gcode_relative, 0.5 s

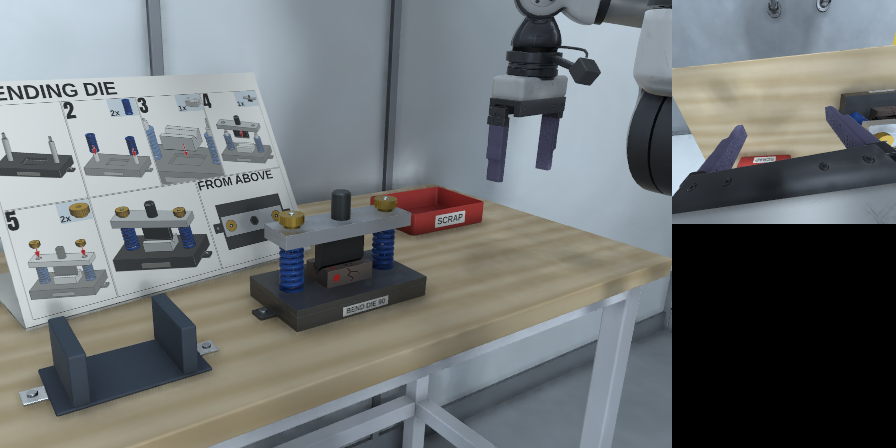R 540 -139 884, 0 0 -100, -14 99 0, 110. Base. Camera 1 537 1061, 78 -54 -31, -56 -83 2

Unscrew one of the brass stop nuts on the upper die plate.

G91 G1 X21.4 Y50.1 Z5.0 A-0.1 B0.0 C19.0 S45.9
